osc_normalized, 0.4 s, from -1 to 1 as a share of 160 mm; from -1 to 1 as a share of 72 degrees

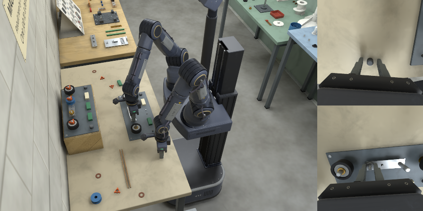R 388 38 33, 0 0 -100, 0 -100 0, 21. L 297 298 16, 0 0 -100, -18 -98 0, 41. Camera 551 1184 1304, -18 -68 -71, -97 26 0

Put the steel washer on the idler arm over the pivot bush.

[0.000, 0.000, 0.000, -0.002, 0.001, 0.000, 0.35, -0.002, 0.000, -0.005, 0.000, 0.000, 0.000, 0.97]
